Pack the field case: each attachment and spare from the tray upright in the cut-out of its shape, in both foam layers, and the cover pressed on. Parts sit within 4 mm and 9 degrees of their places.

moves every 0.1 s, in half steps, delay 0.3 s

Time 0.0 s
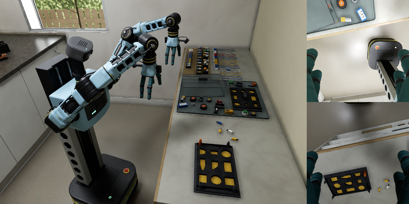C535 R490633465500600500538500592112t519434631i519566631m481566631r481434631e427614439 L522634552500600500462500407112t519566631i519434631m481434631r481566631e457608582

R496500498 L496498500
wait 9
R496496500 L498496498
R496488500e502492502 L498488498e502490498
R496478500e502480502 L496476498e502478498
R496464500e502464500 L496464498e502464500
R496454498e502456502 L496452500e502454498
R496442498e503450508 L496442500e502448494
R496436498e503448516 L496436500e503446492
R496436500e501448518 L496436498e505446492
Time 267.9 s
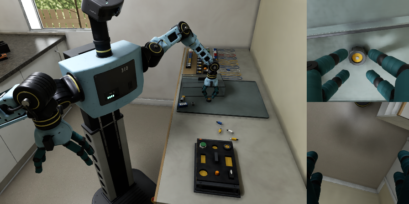C535 R433613346500600500599500515112t519434631i519566631m481566631r481434631e365591355 L583705554500600500598500482028t519522631i519478631m481479631r481521631e530595548

L496520500
L498522500500502498500
L498524500
L500520500
L498518500
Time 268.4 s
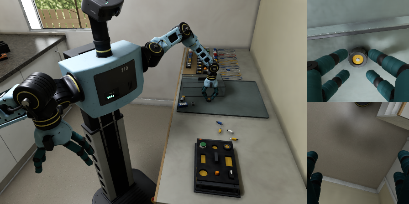C535 R433613346500600500599500515112t519434631i519566631m481566631r481434631e365591355 L583707554500600500598500482028t519522631i519478631m481479631r481521631e531596547

L498512500
hold
L498502500
hold
hold
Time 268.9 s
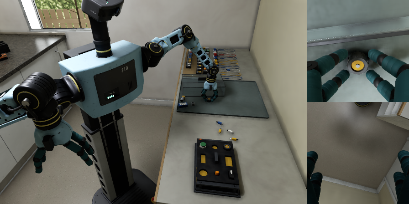C535 R433613346500600500599500515112t519434631i519566631m481566631r481434631e365591355 L583711554500600500598500481028t519522631i519478631m481479631r481521631e533598546

Lt500496501i500505500m500505500r500495500
hold
Lt500496500i500505500m500505500r500495500
Lt500494500i500505500m500505500r500495500
Lt500494500i500505500m500505500r500495500
Lt500495500i500505500m500505500r500495500
Lt500499499i500502499m500502499r500498499
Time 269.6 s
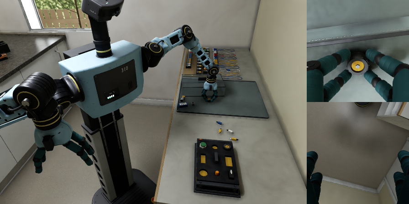C535 R433613346500600500599500515112t519434631i519566631m481566631r481434631e365591355 L583712554500600500598499481020t519519631i519482631m481483631r481517631e533598546

Lt500495497i500508496m500509496r500491496
Lt500490496i500515493m500516493r500484493
Lt500487495i500519491m500520491r500480491
Lm500517492r500483492
Li500518492m500513494r500486494
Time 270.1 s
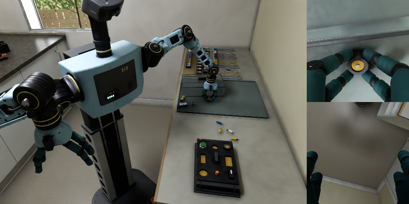C535 R433613346500600500599500515112t519434631i519566631m481566631r481434631e365591355 L583712554500600500598499481013t519514631i519486631m481486631r481514631e533598546

Lm500510495r500489495
hold
hold
L498486500
L498470500
L496450500e471476520
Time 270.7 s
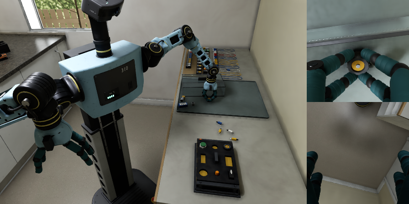C535 R433613346500600500599500515112t519434631i519566631m481566631r481434631e365591355 L583712554500600500598499481008t520512630i519487630m481492629r481508629e533598546

L496432502
L494414494
L493404484
L485414453
L479436420500502502500e472460506
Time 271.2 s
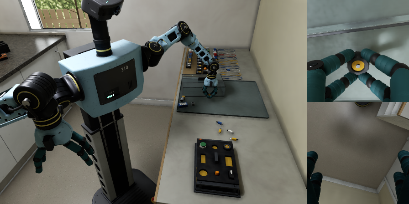C535 R434613346500600500599500515112t519434631i519566631m481566631r481434631e365591355 L582703554501600500598499481008t520512630i519487630m481493629r481508629e529594549

L473466394
L470486382
L466498378500502502500
L466500376
L466498376498502500500e519506489
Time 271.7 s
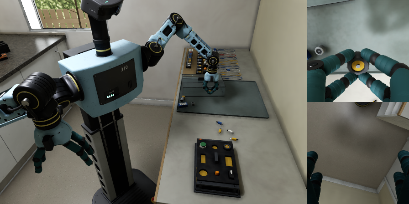C535 R433613346500600500599500515112t519434631i519566631m481566631r481434631e365591355 L579688540501600501598499480008t520511630i519487630m481493629r481508629e521584551

L466498378498502500500i501518492m501509496r501489495
L466498379
L468498380498502502500
L470498378498504502500
L470496378
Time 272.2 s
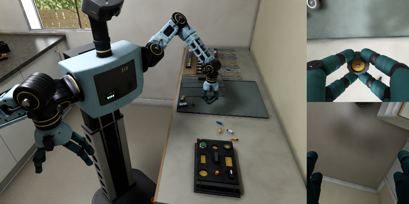C535 R433613346500600500599500515112t519434631i519566631m481566631r481434631e365591355 L572688512501600501598500479007t520511630i519488630m481493629r481508629e525584549

L470494378
L470494380498502500500t498490495i501517491m501508496r501489494
L470496380i501517491m501508496r501489494
L468498382498502500500i501517491m501508496r501489494
L466500381500502500500i501517492m501508496r501489495
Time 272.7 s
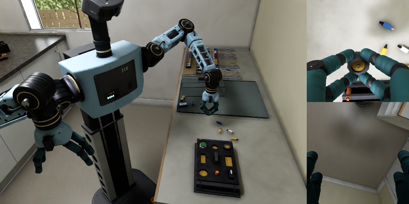C535 R433613346500600500599500515112t519434631i519566631m481566631r481434631e365591355 L566687485500600501597500477007t520511630i519488630m481493629r481508629e535591544

L466500381500504500500i501517492m502508496r501489495
L466500379i501517492m502508496r502489495e550570417
L468500378i502517492m502508496r502489495
L466498378498502500500i502517492m502508496r502489495
L466496378i502517492m502508496r502489495
